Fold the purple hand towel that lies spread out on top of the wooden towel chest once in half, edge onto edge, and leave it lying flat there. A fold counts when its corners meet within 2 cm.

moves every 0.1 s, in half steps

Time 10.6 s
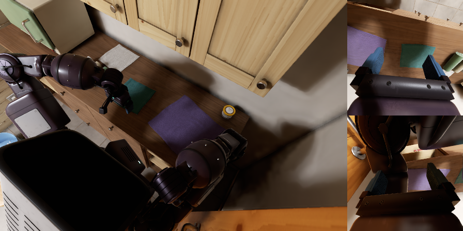C561 R502667267500600500417500556094e562665311 L446684363500600500417500556094e359633368

R500500500500500500460 L500500500500500500460
R508478494483484508460e504518502 L501498502493484490460
R521444484456460521460e496546518 L502494503483458475460
R532414483436442538500e482568536 L503492508473442465500
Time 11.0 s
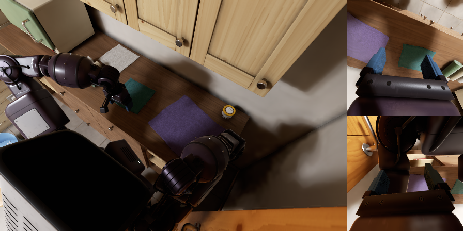C561 R504660265492598480408500540077e562669312 L446684363512599494409513539077e355636369

R539402488431436552460e469576546 L503492508465438461460
R545394496433442563462 L505488506460442460462
R546390505433450571500 L505486504457450463500
R545390516434462572500 L505488504456460465500
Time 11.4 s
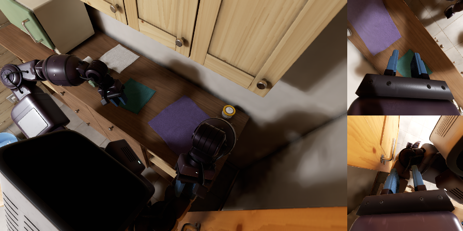C561 R513638264469567433406466510032e556684320 L447681365543587477410543494032e343656376

R541394527433474571500 L507492502459470466500
R534392532434484565500 L506492501462480466500
R525390536433492561500 L503490498466488468500
R520388540431496555500e491536504 L503490498468492471500
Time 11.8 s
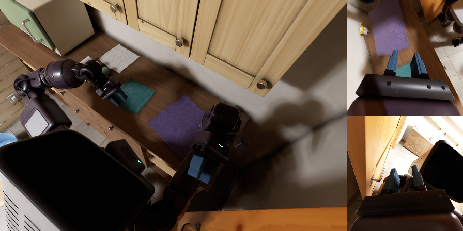C561 R520616271457513410429434525032e550694324 L448679365565567463424557469032e338679381

R518386547429500549500e492532503 L503494498472496473500
R516384551428502544500e492522503 L503496498477498477500
R514384555430502543500e490514503 L502496499480500480500
R518392557433504541500e491508504 L503496498480500483500
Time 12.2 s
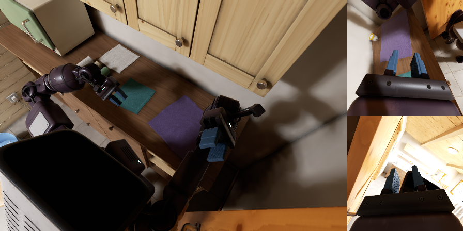C561 R523593281461457418451435558032e549699325 L449678365575549455434562458032e337694381

R523402560437506535500 L502496499480500487500
R521432547452504526500 L500498500486500491500
R510468523475502514500
hold
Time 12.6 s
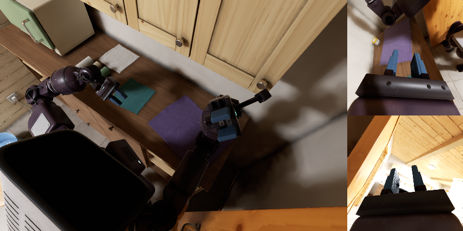C561 R527582289468432434462445574032e547699326 L449678365577541451437562453032e337700381

hold
R500500500
hold
hold
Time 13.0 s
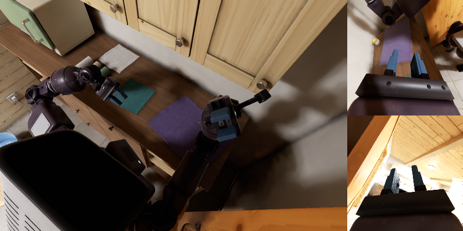C561 R526582289468431434462446575032e547699326 L449678364577541451437562453032e337700381

R498498497
R499498498
hold
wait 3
R501502502 L500502500
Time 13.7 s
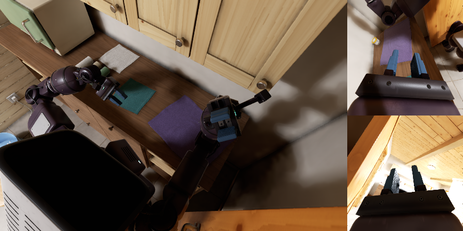C561 R526581289468431434462446575032e547699326 L449678364577541451437562453032e337700381

hold
Re498502494 Le495490494
hold
R499500498e493502488 L502500499e494484492
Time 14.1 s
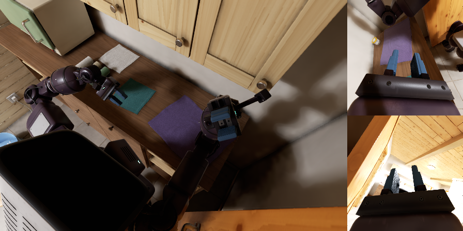C561 R526581289468432434462446575032e547699325 L449678364577541451437562453032e336698380

Re494506485 Le494486489
R502502503e492504483 Le492480489
Re492506483 Le492480489
Re492504479 Le492478486
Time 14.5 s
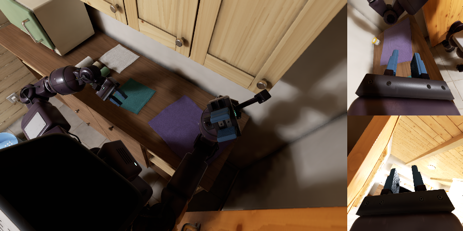C561 R526582289468431434462446575032e546700322 L449678364577541451437562453032e335695378

R502502503e489504476 Le492476486
Re488502474 Le491474484
Re485504471 Le491472484
Re485502466 Le492472483
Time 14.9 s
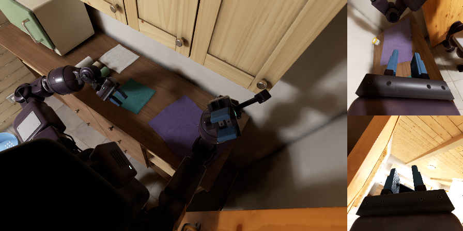C561 R527582289468431434462446575032e543700317 L449678364577541451437562453032e333690375

R500502503e484500462 Le494472482
Re481500459 L502500499e495474484
Re477498457 Le497476482
Re476496455 Le498478481
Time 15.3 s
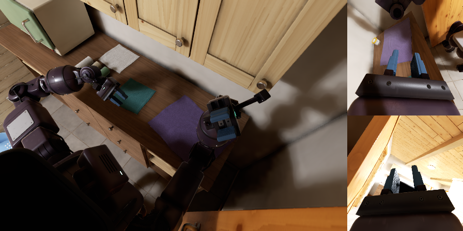C561 R526582289468431435462446575032e539699309 L449679365577541451437562453032e332685372

Re477492453 Le497480480
Re477490453 Le500482480
Re475490454 Le502484479
Re475488454 L501500502e502486479
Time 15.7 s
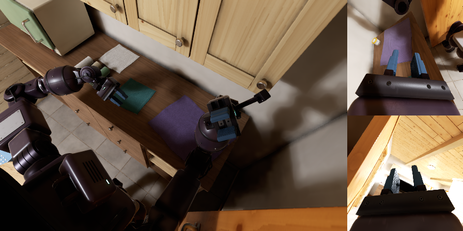C561 R526582289468431435462446575032e534697299 L449679365577541451437562453032e332681368

Re475484454 Le503484478
Re473482455 L502500499e503482478
R500498500e475482457 Le502482476
Re476480458 L500500500e503482478
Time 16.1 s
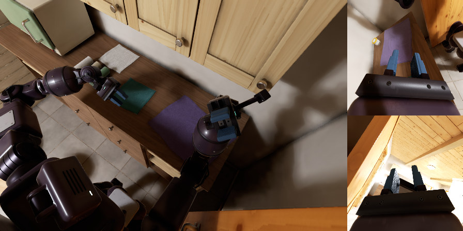C561 R526582289468431435462446575032e529694290 L449679364577541451437562453032e333678363

R500500500e477480460 L500498500e503482478
Re477480463 Le503482478
Re478478464 Le504480479
R500498500e479476466 Le504480479
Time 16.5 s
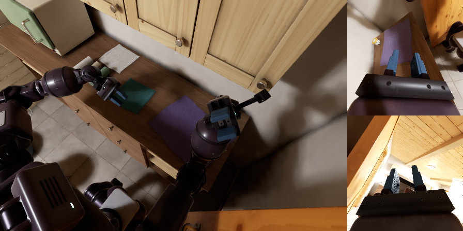C561 R526582289468431435462446575032e524690282 L449679364577541451437562453032e333674358

Re480476467 Le504478479
Re480476467 L502498499e506478481
Re481476469 Le506478481
Re481476472 Le504478482
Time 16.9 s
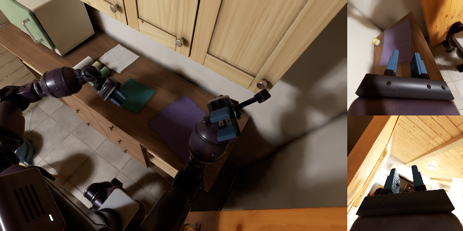C561 R526582289468431435462446575032e520685275 L449678364577541451437562453032e334670354

Re482476473 Le504478482
R499498498e483476475 Le505476484
Re485476476 L501498502e505476484
Re486476478 Le505476486
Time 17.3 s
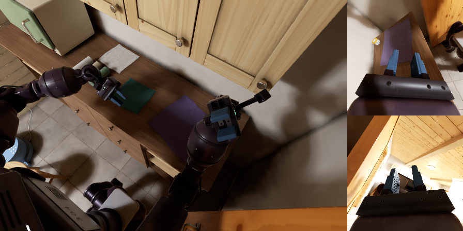C561 R526582289468431435462446575032e516680270 L449678364577541451437562453032e335665351

Re486476478 Le505476486
Re487476480 L500498500e505476486
R500498500e487476482 Le505476486
Re487476482 Le503476488
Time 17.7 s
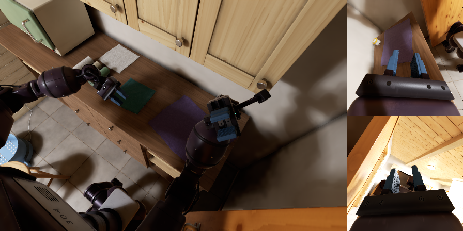C561 R526582288468431435462446575032e513675266 L449678364577542451437562453032e337660348

Re491478484 Le504478489
Re493482488 Le504482492
Re494486492 Le502486493
Re495488494 Le502486496
